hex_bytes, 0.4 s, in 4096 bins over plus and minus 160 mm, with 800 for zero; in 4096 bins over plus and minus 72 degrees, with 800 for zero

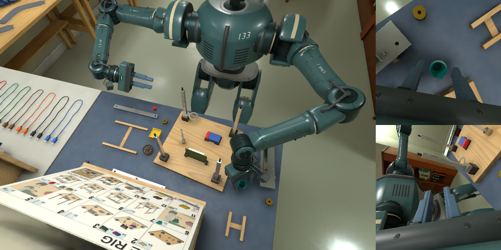R -194 609 571, 95 26 -16, -30 84 -45, 21. L 157 763 200, 14 95 -28, -90 0 -44, 52. Base. Camera 805, -5 86 51, 100 6 0

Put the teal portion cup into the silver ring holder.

800800800800800800CE18067FE80F8008008008E9800800800
